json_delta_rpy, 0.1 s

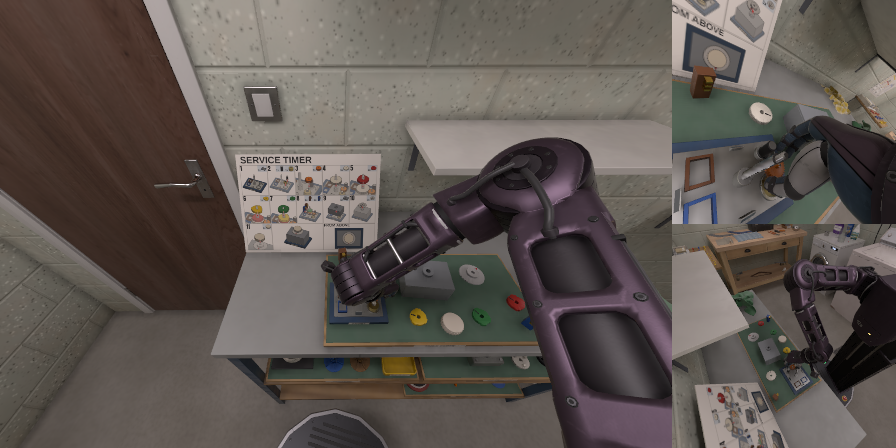R 420 -8 65, 0 0 -100, 82 -57 0, 34, tips 13 16 105, 20 62 106, 5 62 105, -9 35 51, -18 33 46. Base. Camera 131 18 573, 69 17 -70, 23 -97 0

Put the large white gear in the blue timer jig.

{"arm": {"position": {"x": -0.1, "y": 0.3, "z": 18.3}, "rotation": {"roll": 0.1, "pitch": 0.0, "yaw": 6.6}, "grip": 0.41, "ring": {"ring_x": 0.1, "ring_y": -0.8, "ring_z": 1.5}, "little": {"little_x": 0.1, "little_y": 0.0, "little_z": 1.2}}}
